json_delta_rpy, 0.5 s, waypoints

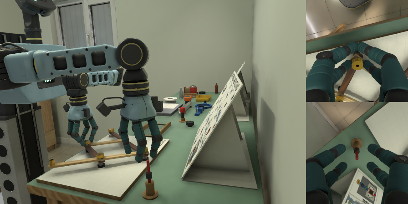R 600 -373 113, 0 0 -100, -70 71 0, 35, tips 19 -26 131, 19 26 131, -19 26 131, -19 -27 131. L 316 -148 43, 0 0 -100, 41 91 0, 0, tips 18 6 130, 19 -5 130, -19 -16 131, -19 18 131. Base. Camera 743 -838 326, -22 96 -20, 98 21 -5

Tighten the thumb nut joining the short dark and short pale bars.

{"right": {"index": {"index_x": 0.0, "index_y": 0.0, "index_z": -0.1}, "middle": {"middle_x": 0.0, "middle_y": 0.1, "middle_z": -0.1}, "ring": {"ring_x": 0.0, "ring_y": 0.0, "ring_z": -0.1}}, "left": {"position": {"x": 1.7, "y": 2.0, "z": 0.4}, "rotation": {"roll": -0.2, "pitch": 0.1, "yaw": -9.9}, "thumb": {"thumb_x": 0.0, "thumb_y": -9.0, "thumb_z": -3.8}, "index": {"index_x": 0.0, "index_y": 13.5, "index_z": -6.7}, "middle": {"middle_x": 0.0, "middle_y": 16.8, "middle_z": -6.6}, "ring": {"ring_x": 0.0, "ring_y": -15.8, "ring_z": -5.8}}}
